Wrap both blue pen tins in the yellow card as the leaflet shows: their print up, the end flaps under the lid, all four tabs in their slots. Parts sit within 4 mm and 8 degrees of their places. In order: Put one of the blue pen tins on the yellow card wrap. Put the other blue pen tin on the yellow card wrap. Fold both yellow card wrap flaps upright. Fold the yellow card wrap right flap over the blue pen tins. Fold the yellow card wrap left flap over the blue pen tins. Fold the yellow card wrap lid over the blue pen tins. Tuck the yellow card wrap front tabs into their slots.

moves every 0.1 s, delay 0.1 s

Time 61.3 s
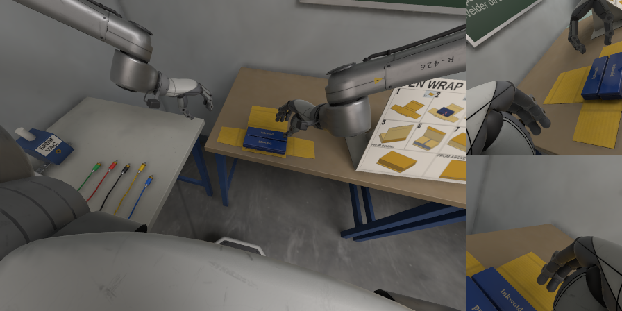C556 R545607350477596519489478597048t513518634i525583635m507583635r489584631e619509291 L472601363518598511417521448054t513485634i525414635m506414636r489414631e395492314

R477523474510514503500e486552533
R478527484508510503500e478549533
R484523494504505501500e486538521
R493515502502502500500e495525509
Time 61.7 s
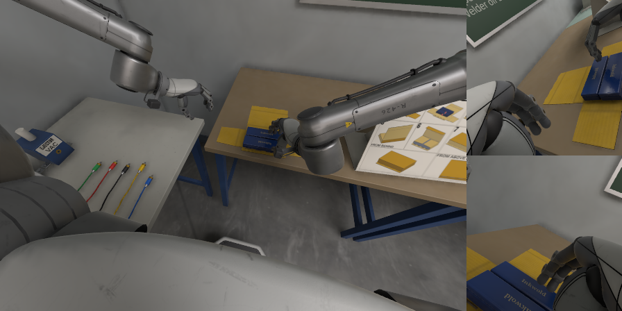C556 R536617341479592534507467594048t513518634i525583635m507583635r489584631e613528303 L472601363518598511417521448054t513485634i525414635m506414636r489414631e395492314

R500507506e501512502
R502501506
R502499504
hold
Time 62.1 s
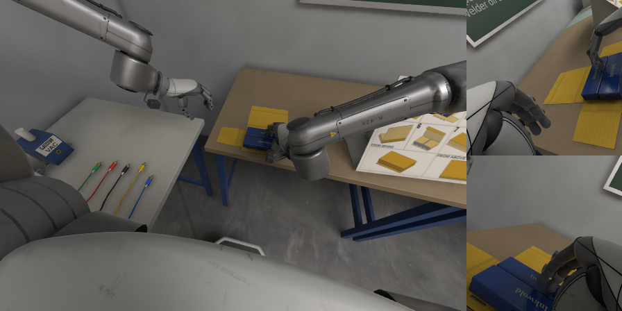C556 R535620344479591535508465594049t513518634i525583635m507583635r489584631e613531304 L472601363518598511417521448054t513485634i525414635m506414636r489414631e395492314

R500497496499499500500
R501493491498497499500
R511486490498495498500
R521480492497493497500
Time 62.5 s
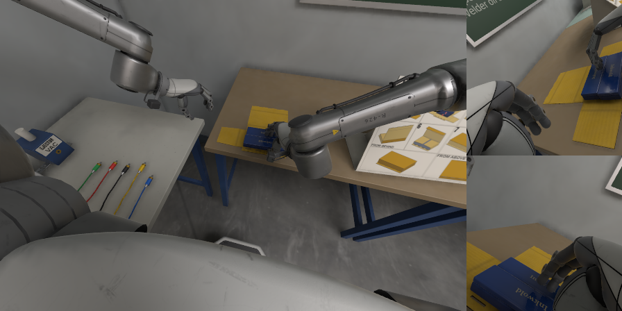C556 R536618342479592533504467594049t513518634i525583635m507583635r489584631e616526301 L472601363518598511417521448054t513485634i525414635m506414636r489414631e395492314

R529480495495491496500
R534483500494489496500
R538486506494488495500e527471460
R538488509494488495500e525480462
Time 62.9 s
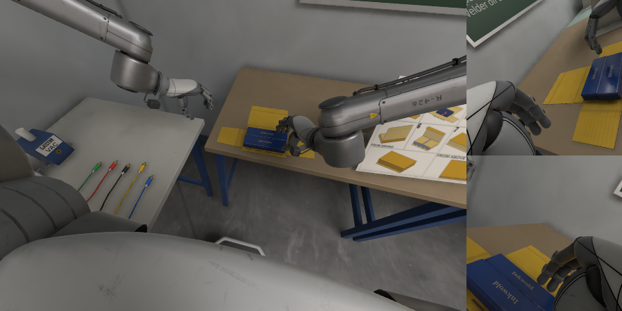C556 R549611341481595523489474596049t513518634i525583635m507583635r489584631e627512285 L472601363518598511417521448054t513485634i525414635m506414636r489414631e395492314

R525492506496493498500e514489477
R509496502e504496493
hold
hold
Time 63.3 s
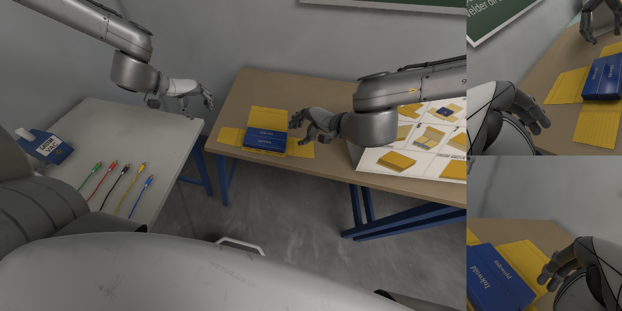C556 R557608343482597517480479596049t513518634i525583635m507583635r489584631e630509279 L472601363518598511417521448054t513485634i525414635m506414636r489414631e395492314

R500499499 L500499499
hold
Li500499500m500501499
Lt499506501i498492501m499512495r500506498
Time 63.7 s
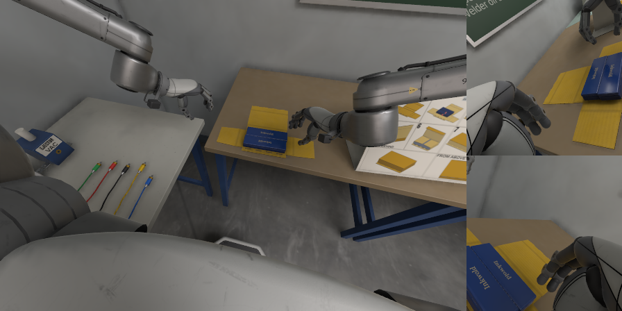C556 R557608343482597517480479596049t513518634i525583635m507583635r489584631e630509279 L472601363518598511417521448054t513485634i525414635m506414636r489414631e395492314

Lt497515501i495483501m499528479r499525487
Lt496521500i494481500m500534459r499538466
Lt497518498i494483498m501523455r500533452
Lm501509470r501515458
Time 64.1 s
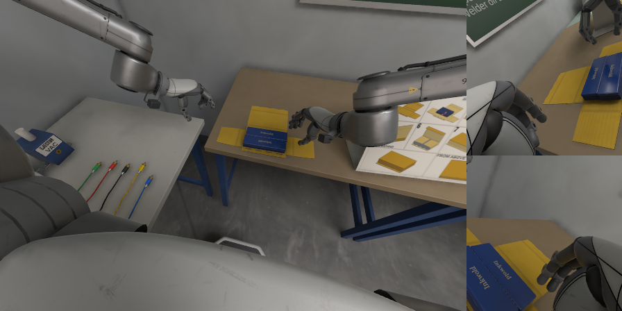C556 R557608343482597517480479596049t513518634i525583635m507583635r489584631e630509279 L472601363518598511417521448066t510504635i519394636m506449601r488449605e395492314

Lm501501489
Lm500500496r501500491
Lt500501500m500500498
Lr500500499
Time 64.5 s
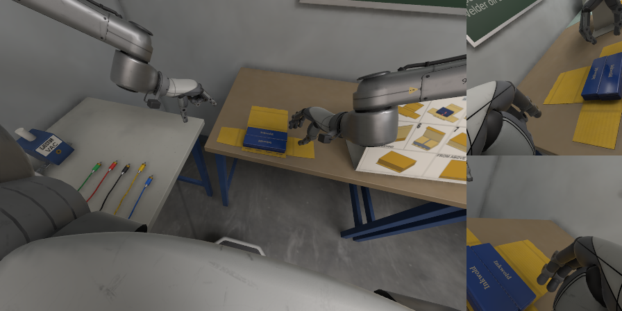C556 R557608343482597517480479596049t513518634i525583635m507583635r489584631e630509279 L472601363518598511417521448073t509510633i517388634m506453581r489457572e395492314

Rt500498500i499502500m500498499
Rt498491501i497511502m499484491r499490497
Rt497481501i495521501m499472475r499474483
Rt496477499i494520499m500470457r500461458
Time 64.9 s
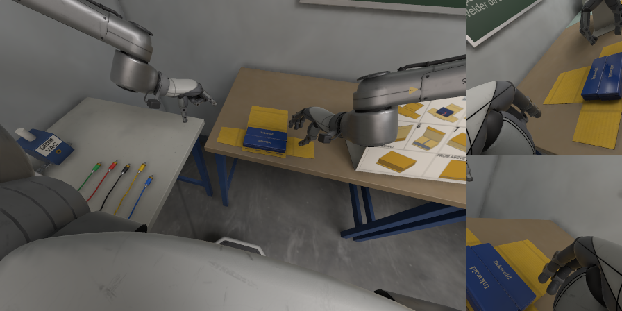C556 R557608343482597517480479596056t512508635i522596637m506565624r488570625e630509279 L472601363518598511417521448074t509510633i517388634m506453580r489457572e395492314

Rt497482498i494516497m500482457r501472452
Ri498509498m500494474r502489465
Ri498504499m501499491
Rm501500497r500500494
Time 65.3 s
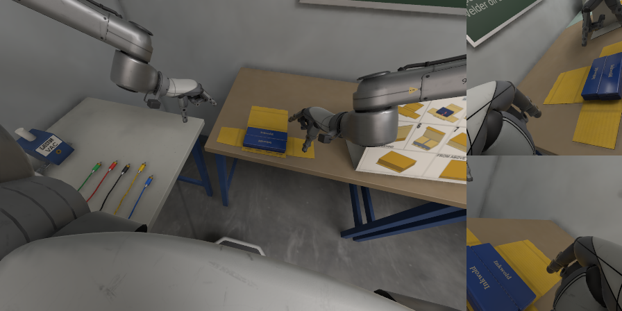C556 R557608343482597517480479596073t509491633i517612634m506547582r490543576e630509279 L472601363518598511417521448074t509510633i517388634m506453580r489457572e395492314

Rt500502500r500501495 Lt500498500i499504501
R502500499500498499500t501505500i500496501m500500499 L502500499t501495501i500507501
R506500500500497498500t501508500i500493501 L506501499501501501500t501492501i500510501
R509500500500496498500t502509501i500491501 L509503499501502501500t502491500i500510500
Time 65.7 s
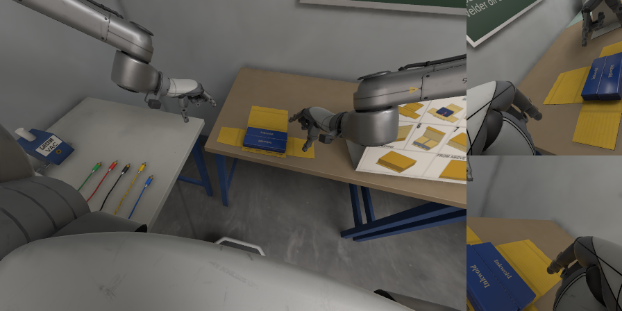C556 R558609343483597517477479595065t510496633i516607635m507547580r490544571e631508279 L473601363517598511417521448064t510505634i517396636m506453580r489457572e396492315

R511500500500494497500t502510500i500491500e503498494 L511504499501502501500t502490500i500510500
R513500501501493496500t502511498i500490500e505499493 L512505500501502502500t502491499i500510496
R514500500501492496500t502511494i500490496e503498494 L514506500501503502500t502491496i500510493
R513501500500491496500t503510492i500490493e501496496 L516508499501504502500t503490492i500509490
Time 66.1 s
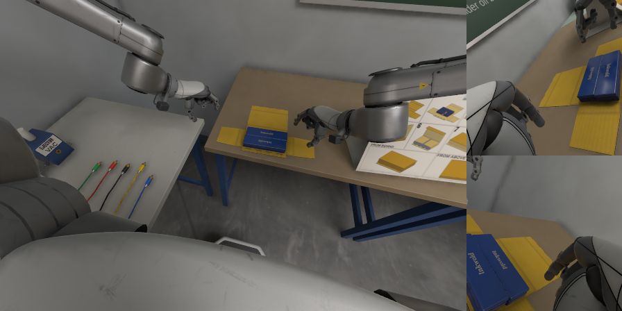C556 R564609344487598516466480592044t512510631i516594635m507547580r490544571e632507275 L478604364515598512414519452044t512492633i517411632m506453580r489457572e400494319

R512503500500490495500t503509491i500490490e499496498 L516509499501505503500t503490490i500503495
R511503501501490495500t501504495i500496495e496495501 L515511499501505503500t501495494i500504495
R511503500501491496500t501502497i500496495e493492504 L515512499502505503500t501497496i500504497
R510505499500491496500i500497498e490490507 L513513498502505503500i500503498
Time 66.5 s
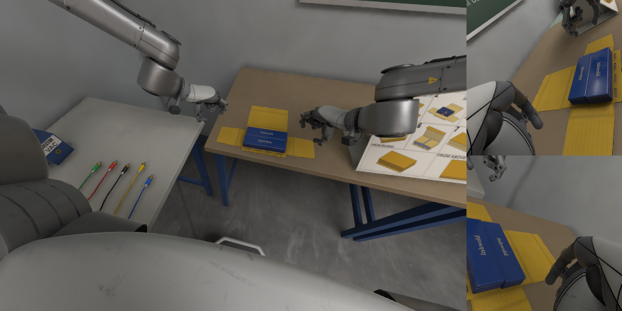C556 R569611344491598515452482586031t514518623i517584625m507547580r490544571e631504274 L485609364511599512410515459031t514482623i517418624m506453580r489457572e407496325

R510506500500490495500t500501499i500497498 L512513498502505503500t500498499
R509509499500490495500t500501500i499500500 L510514499501505503500t500499501e512513513
R508510499501491495500t500505502i501493498m500500499r500500499 L509515499501504502500t500497502i501506499m500500499r500499498e510515513
R507512499500491495500t500501500i500499500m500499500r499500500 L508514500501504501500t500499500i500501500m501500500r500499500
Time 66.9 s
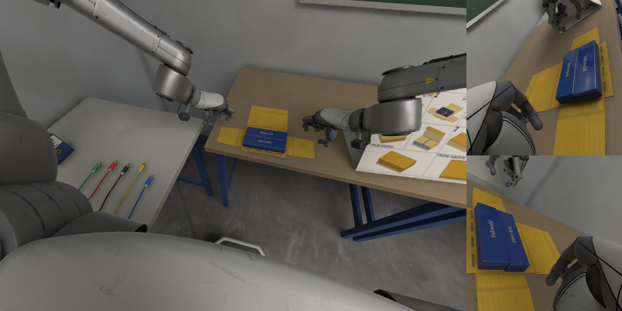C556 R573615344496599515438486577027t515520623i517580623m507547580r490544571e628502277 L490616364508599513407512466028t514481623i517420623m506453580r489457571e413501331

R506513498500491495500i500501500m500500501r500500501 L505514498501504502500t500500499i499498500
R504514498501492496500m500500501r500500501 L503513498501503502500t500500499i499497501m500500501r500500501
R502514498501494496500 L502512498501502501500i500499500
R501513498500496497500 L501511499
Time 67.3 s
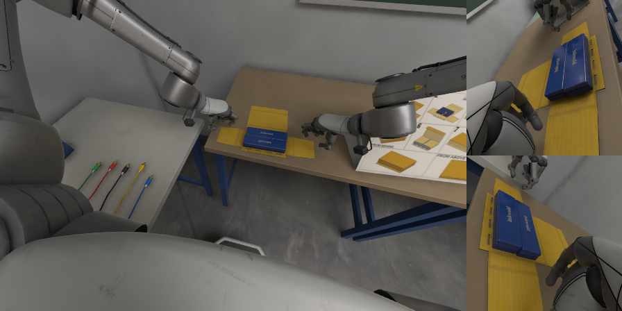C556 R576621344501599516429490569028t515520622i517581623m507547581r489544572e626504281 L492622363505599514405509470028t515480623i516419624m507453581r489456572e416505334

R500512499500498499500 L500510499
R500510499 L500509499
R500508499 L500507499
R500507499500500500500 L500505499
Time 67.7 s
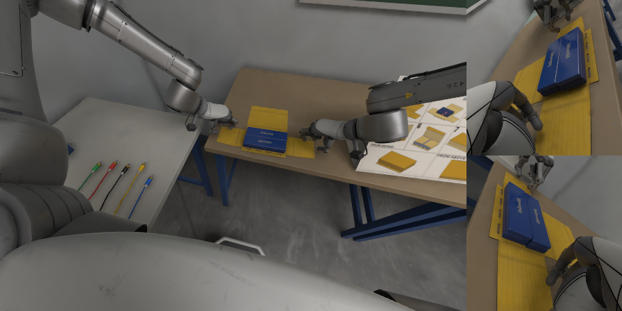C556 R576626344501599515427490568028t515520622i517581623m507547581r489544572e627508282 L492627363506599514405510470028t515480623i517419623m507453581r489456572e415510336

R500505499 L499504499e498511503
R500503499 L499503499e498508502
R499501499
hold
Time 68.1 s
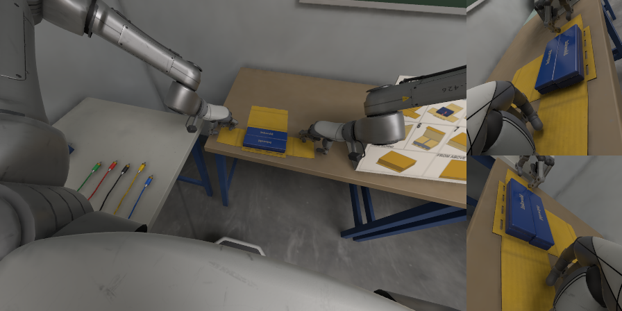C556 R576627344502599515427491568028t515520622i517581623m507547581r489544572e627509283 L492627364505599514405510470027t515479622i517419623m507453581r489456572e414512336

hold
R496501500 L503501498
R493500500 L506501497t500501501
R493500500t500501501 L506501498t500501501
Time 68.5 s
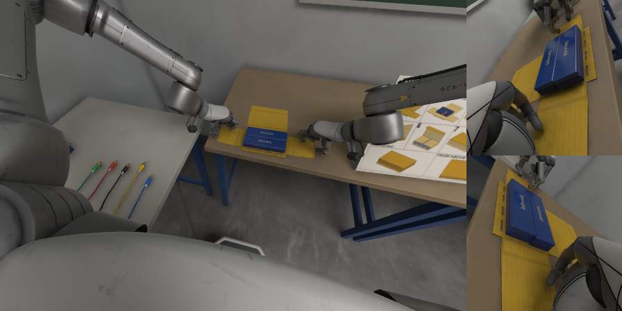C556 R575627344502599515427491568028t515520622i517581623m507547581r489544572e627509284 L493627363505599514405509470028t515480622i517419623m507453581r489456572e415512337

R496500501 L504501498
R498498500 L503499498
R499497500 L502498498
R499493500t501503500 L501494498t501497500
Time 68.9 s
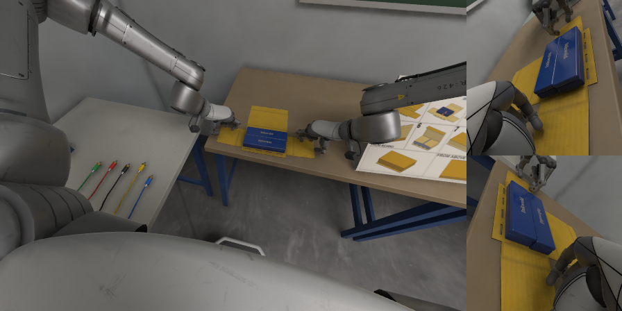C556 R574627345502599515427491568030t514518623i517581623m507547581r489544572e626509284 L494627363505599514405509471031t514483623i517419623m507453581r489456572e416511337

R498489499t501504500 L501490498
R496484499 L503485498t501496499
R494481499t501505499 L505481497t501495499
R491478500t501506499 L509478496t501493499
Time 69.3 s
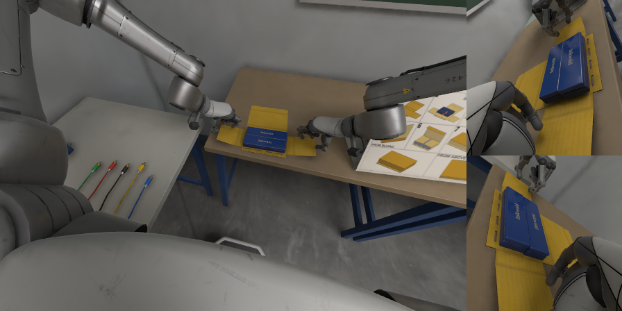C556 R573621345502599516427490568031t514517623i517581623m507547581r489544572e624503283 L495621363506599514405510470032t514484623i517419623m507453581r489456572e417506335

R487476502 L513476496
R483477503t502508498 L517476495t502491499
R479479503t502509498 L520478494t502489499
R479482504t502509498 L521482494t502490499
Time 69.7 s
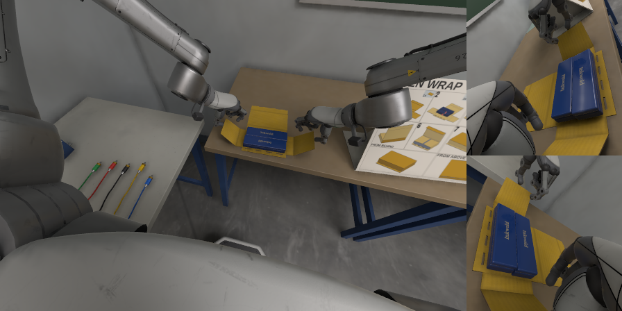C556 R566611346501599515427491568027t515520622i517581623m507547581r489544572e616494284 L501611361506599514405510471028t515480622i517419623m507453581r489456572e425496332

R482485504500501501500 L518485495500500499500t501493499
R493486502500505505500t501504500 L510484497501503496500
R506486500500509509500t500502500 L499483499501507493500t500499500i500498500
R521496497501511511500t500499501 L484493498501508491500t499506504i500495503
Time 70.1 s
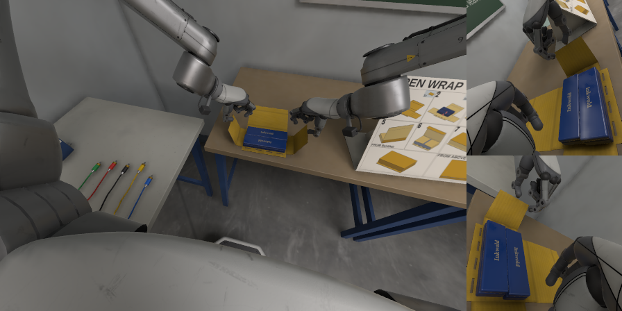C556 R563605347496599515433486573022t516526621i517581623m507547581r489544572e616491281 L506604360512598515404515475022t516474621i517419623m507453581r489456572e425492329

R532508496501511512500t499496501 L472506497501508490500t498509504i500495504
R535518497500511512500t499495501 L467517496500508490500t498508503
R530523499500511511500 L469523495500508491500t499505501
R520525501500511511500 L479524493500508491500
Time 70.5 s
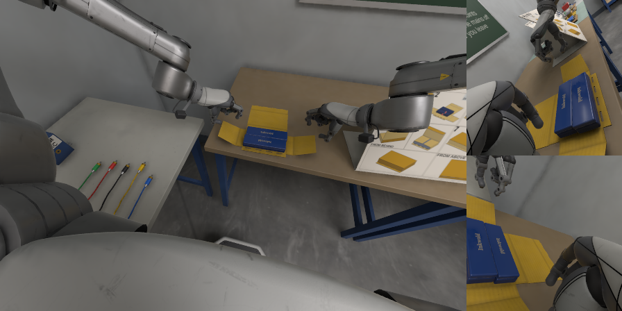C556 R576612347482597517450476583027t515521622i517581623m507547581r489544572e636508270 L494610359527595513405529488034t514483626i517414627m507453581r489456572e403506329

R510524502501512511500 L491523490500508491500
R505525502501512511500 L496524489500508491500
R505524502501511511500 L497523490501507491500
R504515501501507507500 L498515493
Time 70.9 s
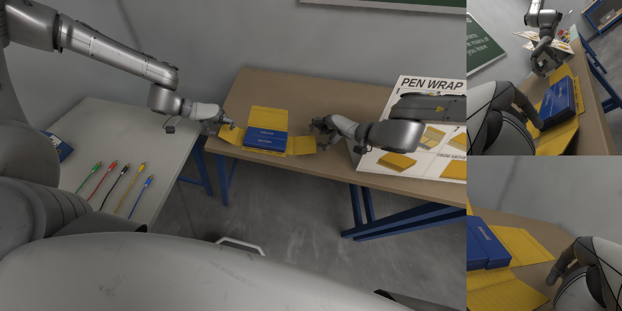C556 R579623348469593521469469590027t515521622i517581623m507547581r489544572e647532263 L492621355541591510409541499035t514484626i517414627m507453581r489456572e394523330

R501504500 L499505497500501498500
hold
hold
hold
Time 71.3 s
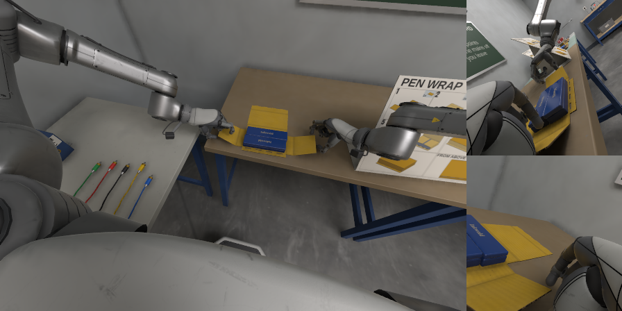C556 R579624349468592523472468590027t515521622i517581623m507547581r489544572e648536261 L492622354543590509410543500035t514484626i517414627m507453581r489456572e394525330

hold
Re500504501
R498499499
hold
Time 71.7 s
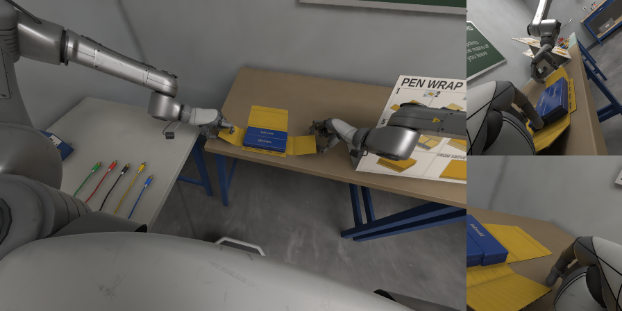C556 R579624349468592523472468590027t515521622i517581623m507547581r489544572e649537261 L492622354543590509410543500035t514484626i517414627m507453581r489456572e394525330

hold
hold
R492501502497502502500 L510500497501501500500
R484501505494503504500 L521499495502502500500
R482491506493504504500 L522490494503503500500
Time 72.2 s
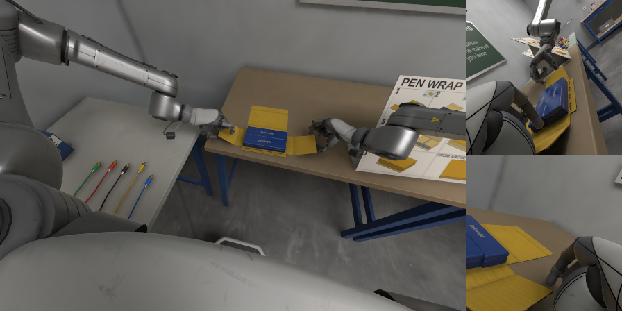C556 R577624350466592520474470592027t515521622i517581623m507547581r489544572e647537265 L495622354543590510410543501035t514484626i517414627m507453581r489456572e396526332

R482478505493504504500 L519478494503503500500
R480473504493504504500 L519473492504503500500
R476475505493504504500 L521475491505503500500
R471480506493505504500 L525479490505503500500
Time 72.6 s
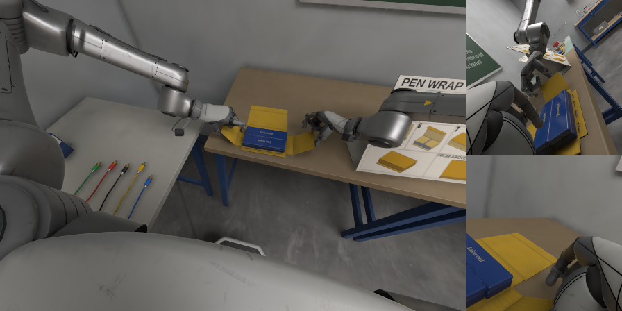C556 R568616352461591513482479596028t515520622i517581623m507547580r489544572e641525272 L504614351543589513410542508036t514485626i517414627m507453581r489456572e400520333

R468485508493505503500e481487525 L530484490506502500500
R466492508492505503500e481495527 L532492489508502502500
R466500508492506503500e483506526 L531499489511502504500
R469508506493507504500e486516524 L529506488514501506500
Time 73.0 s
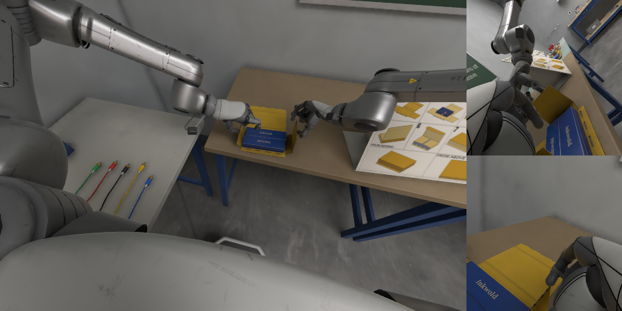C556 R554611356457590505491490599028t515520622i517581623m507547581r489544572e634524282 L517609347541589521409539515036t513485626i517414627m507453581r489456572e408521337

R475514505494507503500e487519522 L525512489517500508500
R482516504495506502500 L519515490516499509500t500498500
R488516502496504502500 L513516492514498510500
R493513501499502501500 L509515495512497509500
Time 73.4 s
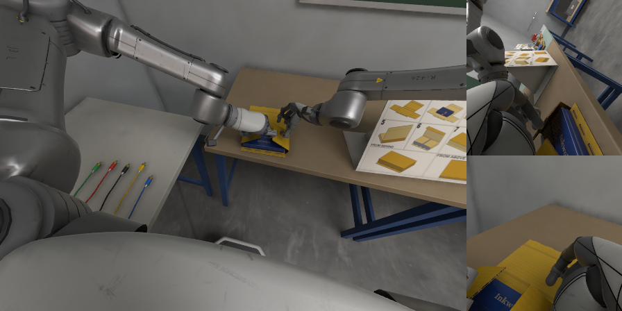C556 R544617358454589501500499600028t515520622i517581623m507547581r489544572e629531289 L527614344530586541405522522035t514484626i517414627m507453581r489456572e418529343

R497510500 L506514496510496508500
R498505499 L504512498508496509500t500501500
R499500500 L502509499506496509500
R501491508499500497500 L501504499504497505500t500501500
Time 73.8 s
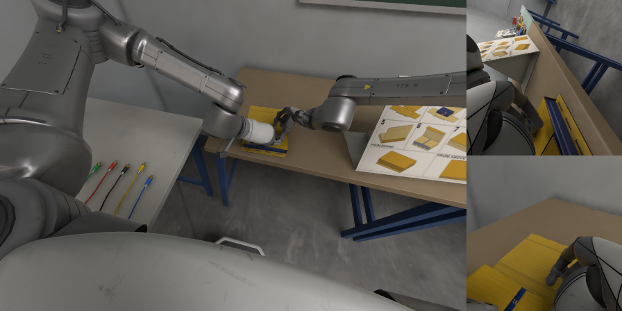C556 R543621358453588501501500600027t515520622i517581623m507547581r489544572e629534291 L529620344516583554402506519035t514484625i517414627m507453581r489456572e429531346

R502483518499500494500
R502481530498501489500
R503485539497501485500
R505490545497500483500
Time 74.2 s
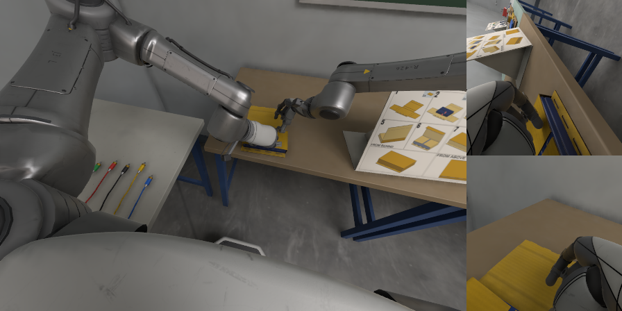C556 R544615369464593498502503600027t515520622i517581623m507547581r489544572e618523298 L529620344512582557402502518035t514485625i516414627m507453581r489456572e430531346

R506497546497500483500 Lt500500501
R506505544497501483500 Li500501500
R505513540498501484500 Lt500501501
R504521530499500487500
